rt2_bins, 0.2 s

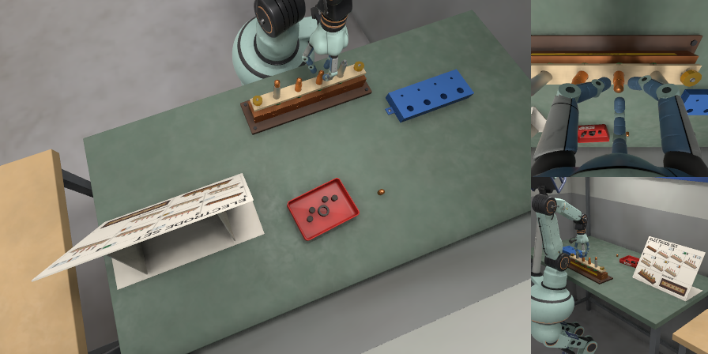R 182 80 125, 5 1 -100, 35 94 3, 30, tips 0 -23 147, 20 11 146, -20 12 146. Base. Camera 670 -168 760, -30 4 -95, 19 98 -2

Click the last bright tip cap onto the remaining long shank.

0 133 129 144 128 128 128 195 128 126 128 129 129 128 126 128 128 128 128 128
